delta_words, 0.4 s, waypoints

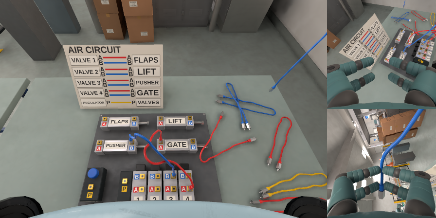R 418 124 416, -54 0 84, -17 98 -11, 1, tips 19 -8 110, 19 9 109, -19 11 109, -19 -11 109. L -381 238 260, 60 66 45, 50 13 -86, 26, tips 19 21 109, 19 -21 109, -19 -21 109, -19 21 109. Base. Head 0 57. Camera 1479, 0 84 54, 100 0 0

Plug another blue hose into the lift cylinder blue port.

R right 0 close 1t500511492i500485488m500486489r500514489 L tipaway 0 open 1t500500500i500499500m500500500r500500500 B500500500 E499500
